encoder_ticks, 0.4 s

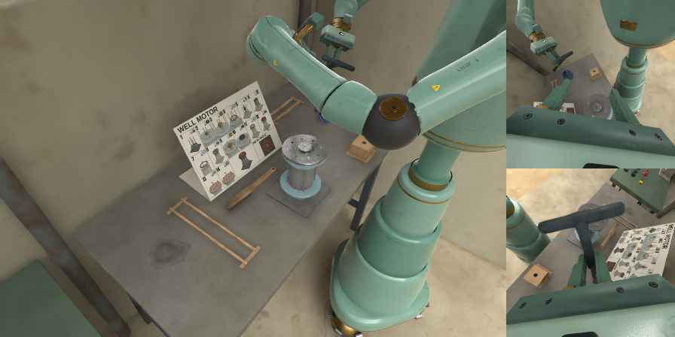R joints 52 68 -82 105 -77 46 -116, 376 -230 394, 11 70 -70, 89 24 38, 17. L joints 60 34 -57 84 155 -113 106, 404 95 546, -46 -67 -58, -51 74 -44, 72. Torso joints 668. Base. Camera 374 871 952, 18 -69 -70, -97 -24 -1
2636,2826,1111,3237,1177,2573,730,17,2727,2436,1404,3000,3806,763,3256,72,668,0,0,2048

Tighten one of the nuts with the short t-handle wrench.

2499,2800,1175,3266,1361,2395,735,0,2768,2388,1368,3007,3753,685,3198,65,668,0,0,2048
